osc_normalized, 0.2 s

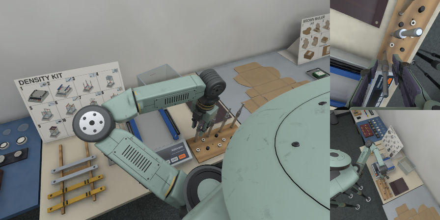R 446 -216 944, 0 0 -100, -99 -12 0, 34. Base. Camera 207 156 1542, 51 -40 -76, -60 -80 1

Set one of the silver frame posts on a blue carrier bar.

[0.000, 0.000, -0.003, 0.000, 0.000, 0.000, 0.99, 0.000, 0.000, 0.000]
